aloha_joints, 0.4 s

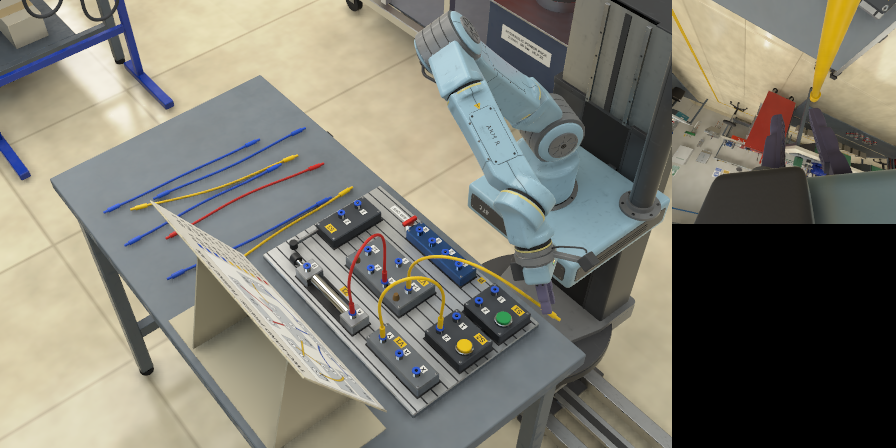R joints 19 39 79 115 147 -38 -38, 425 339 175, 10 51 -86, -78 -49 -38, 26. Torso joints 455. Base. Camera 1201 881 1398, -37 -56 -74, -80 60 -5
[0.340, 0.687, 1.377, 2.002, 2.558, -0.670, -0.667, 0.36, 0.455, 0.000, 0.000, 0.000]

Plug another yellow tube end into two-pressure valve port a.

[0.347, 0.679, 1.381, 2.018, 2.554, -0.658, -0.663, 0.36, 0.455, 0.000, 0.000, 0.000]
